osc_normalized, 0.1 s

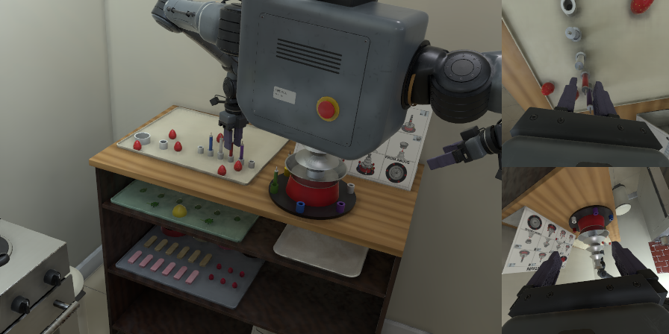R 376 -182 269, 7 76 -64, -100 9 0, 94. L 371 489 74, 0 0 -100, 98 -21 0, 32. Base. Camera -896 -429 861, 73 48 -49, 58 -81 7

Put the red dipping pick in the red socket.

[0.000, 0.000, 0.000, 0.000, 0.000, 0.000, -1.00, -0.002, -0.001, -0.003, 0.000, 0.000, 0.000, 0.32, 0.000, 0.000, 0.000]
